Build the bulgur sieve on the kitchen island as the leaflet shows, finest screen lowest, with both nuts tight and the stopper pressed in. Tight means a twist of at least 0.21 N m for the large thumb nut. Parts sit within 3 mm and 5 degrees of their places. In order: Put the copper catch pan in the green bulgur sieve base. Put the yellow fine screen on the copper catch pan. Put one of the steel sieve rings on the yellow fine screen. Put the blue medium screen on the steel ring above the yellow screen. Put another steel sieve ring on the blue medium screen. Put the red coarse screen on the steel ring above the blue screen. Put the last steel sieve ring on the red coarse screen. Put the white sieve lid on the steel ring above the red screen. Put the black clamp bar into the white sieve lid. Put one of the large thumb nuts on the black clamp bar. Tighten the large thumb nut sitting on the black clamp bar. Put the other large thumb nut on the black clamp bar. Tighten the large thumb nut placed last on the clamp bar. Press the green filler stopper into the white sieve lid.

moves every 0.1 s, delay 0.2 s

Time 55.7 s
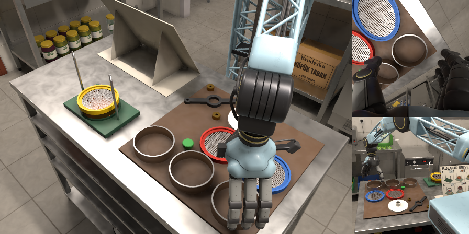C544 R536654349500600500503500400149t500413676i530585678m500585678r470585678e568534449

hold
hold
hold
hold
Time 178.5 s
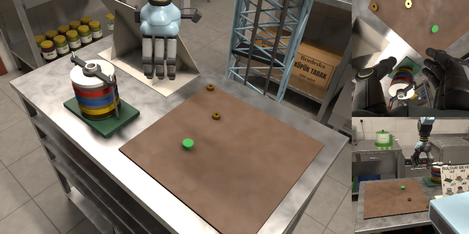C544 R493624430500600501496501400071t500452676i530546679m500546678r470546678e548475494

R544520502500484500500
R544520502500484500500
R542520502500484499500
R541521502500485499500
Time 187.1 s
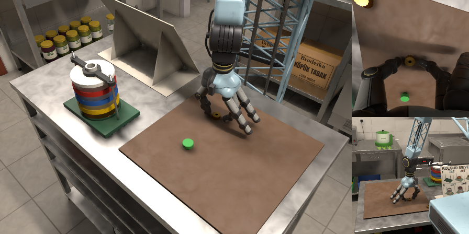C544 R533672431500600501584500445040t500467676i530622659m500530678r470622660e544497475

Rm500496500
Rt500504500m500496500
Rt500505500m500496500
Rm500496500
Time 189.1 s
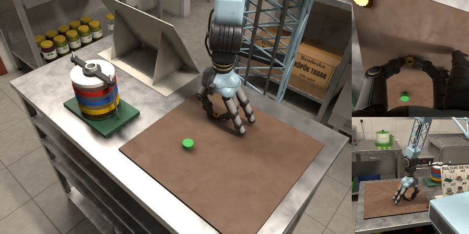C544 R533672431500600500584500445022t500475675i530608670m500520677r470604673e544497476

R500490500e505492503
R500491500i500495502e506493503
R501494500i500495503e504496502
Ri500494503e501499501
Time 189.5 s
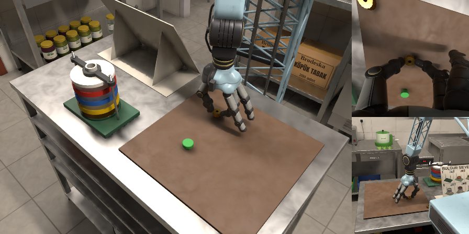C544 R533668431501600500584499445022t500475676i530602673m500520677r470602674e544494477

hold
hold
hold
R499494499
R499488499
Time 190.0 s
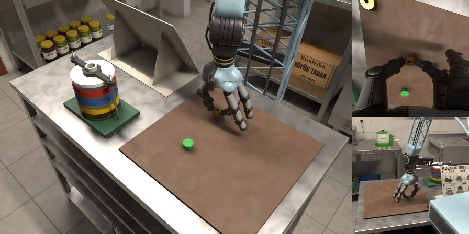C544 R534667431501600500584499445022t500475676i530596676m500520677r470602674e545493478

R498480498
R497475497
R494469496
R491465497
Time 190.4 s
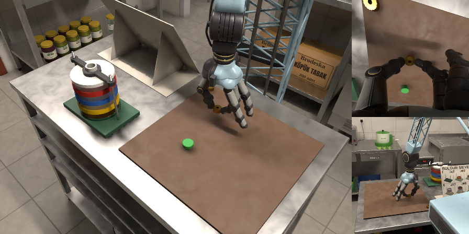C544 R533663431501600500584499445022t500475676i530595676m500520677r470602674e546490480

R483463497500499500500
R475463497500497500500
R466465497501496500500
R462467496501495500500
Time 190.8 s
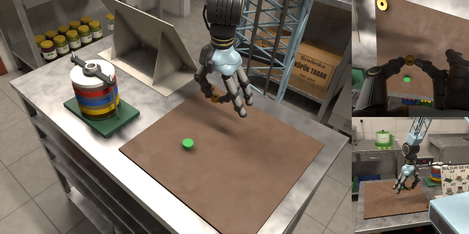C544 R530650429500600500584499446022t500475676i530595676m500520677r470602674e546482488

R460468494500495500500
R460469495500496500500
R460469496500496500500
R460469496500495500500
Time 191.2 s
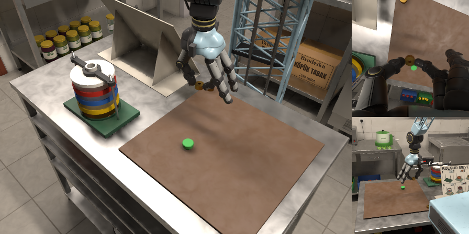C544 R515636428500600500587500451022t500475676i530595676m500520677r470602674e540477497

R461470496500495500500
R461470497500495500500
R461471498500496500500
R461473499500496500500
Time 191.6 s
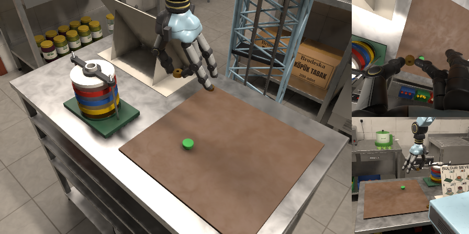C544 R500624426500600500590500457022t500475676i530595676m500520677r470602674e534476503

R461478503500496500500
R459484508500496500500
R457491514500497500500
R456496518500497500500
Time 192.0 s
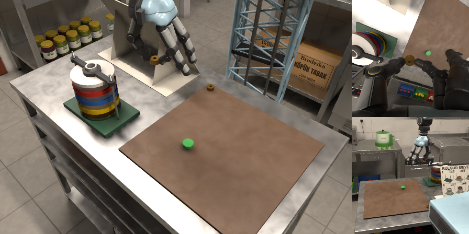C544 R484613426501600500593499463022t500475676i530595676m500520677r470602674e529476508

R457500521500497500500
R457501522500497500500
R457501523500498501500
R456499523500498501500
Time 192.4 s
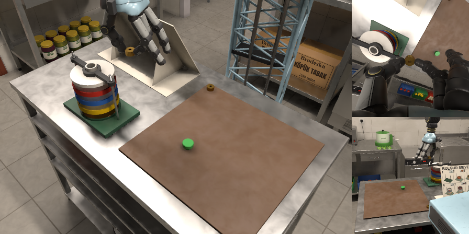C544 R467611433501600500594499467022t500475676i530595676m500520677r470602674e521479513

R456498522500497501500
R455498522500497500500
R455499521500497500500
R456500521
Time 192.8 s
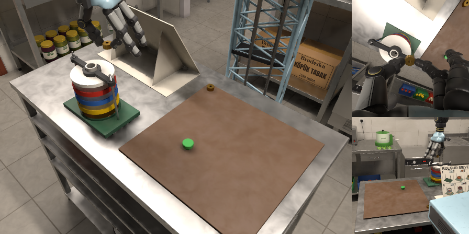C544 R449611442501600500596499471022t500475676i530595676m500520677r470602674e513483518

R460500520500498501500
R464499518500498501500
R469499515500498501500
R473500513
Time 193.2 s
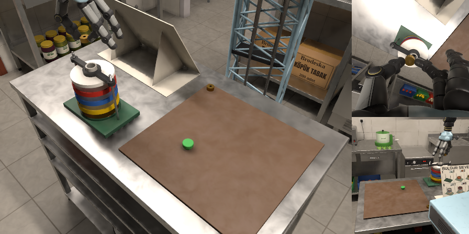C544 R432611451501600500597499474022t500475676i530595676m500520677r470602674e505489522

R479503510500499500500
R485505507500499500500
R492508504
R497510501
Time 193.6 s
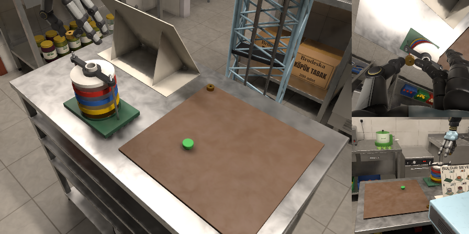C544 R421611456501600500597499476022t500475676i530595676m500520677r470602674e500493525

R499508500500500501500
R500506500
hold
R500501500
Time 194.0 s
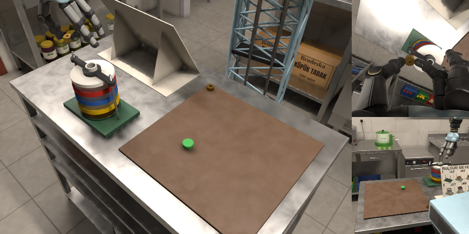C544 R419615457501600500597499477022t500475676i530595676m500520677r470602674e498496524

hold
hold
R501502500
R501504500
R501507501
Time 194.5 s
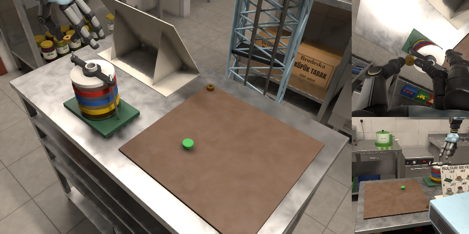C544 R418615457500600500597500477022t500475676i530595676m500520677r470602674e498496524

R500508501
R500510502
R500510501
R500510502
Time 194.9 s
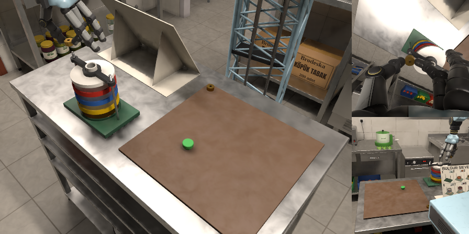C544 R419618457500600500597500477022t500475676i530595676m500520677r470602674e497497524

R501508501
R501507501
R501505500
R500504500
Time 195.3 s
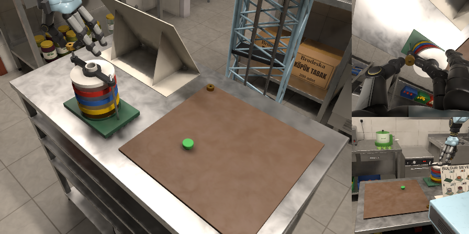C544 R419622458500600500597500477022t500475676i530595676m500520677r470602674e496499524

hold
R500501500
hold
hold
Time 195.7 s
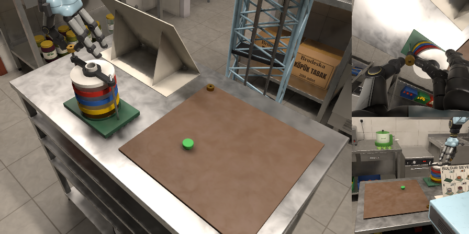C544 R419624458500600500597500477022t500475676i530595676m500520677r470602674e496499524

hold
R501500499
hold
R501501500t500509497i500499500m500489497r500506496
hold
R500501501
R500501500
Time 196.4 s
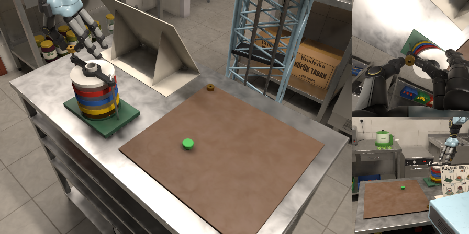C544 R419624457500600500597500477022t500475675i530595676m500520677r470602674e496499524

hold
R500501500
hold
hold
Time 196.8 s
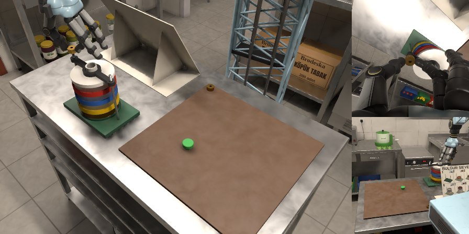C544 R419625458500600500597500477022t500476675i530594676m500521678r470603674e496500524

R501500500
R501501500
hold
R500502500
hold
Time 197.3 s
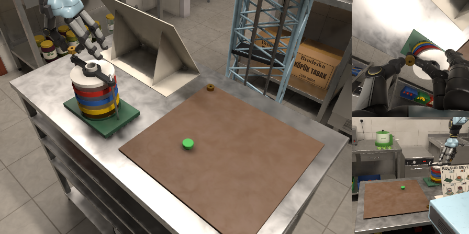C544 R419625458500600500597500477022t500476675i530594676m500521678r470603674e496500524

hold
R501501500
hold
hold
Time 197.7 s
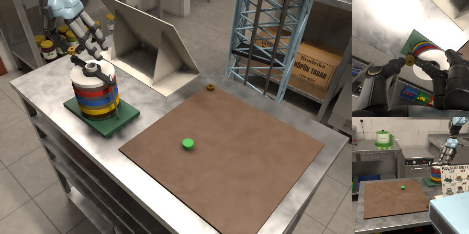C544 R419626458500600500597500477022t500476675i530594676m500521678r470603674e496500523

hold
hold
hold
hold
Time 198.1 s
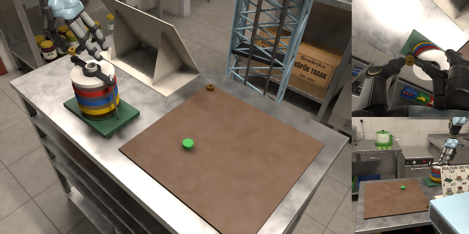C544 R419626458500600500597500477022t500476675i530594676m500521678r470603674e496500523

hold
R500500500
hold
hold
R500501500
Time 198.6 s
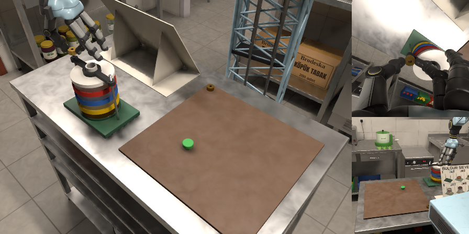C544 R419626458500600500597500477022t500476675i530594676m500521678r470603674e496500523

Rt500507498m500487495
R500501499
R500501499
R500501500
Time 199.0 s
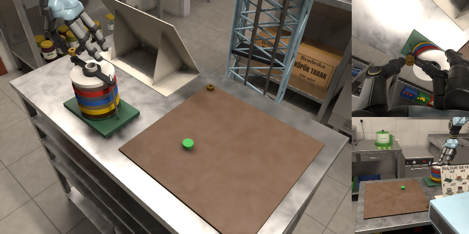C544 R419627458500600500597500477022t500476675i530594676m500521678r470603674e495501523

hold
R500500501
R500500501
R499501500
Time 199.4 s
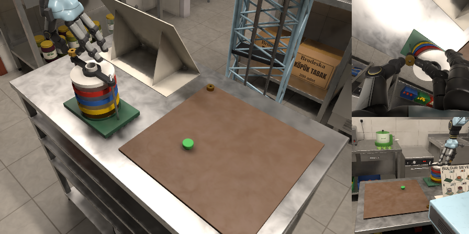C544 R419627458500600500597500477022t500475675i530594676m500520678r470603674e495501523

hold
R500501500
hold
hold
R500501500
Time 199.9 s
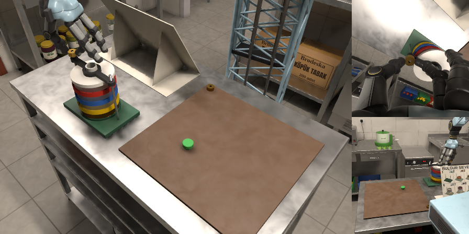C544 R419628458500600500597500477022t500475675i530594676m500520678r470603674e495501523

hold
hold
hold
hold
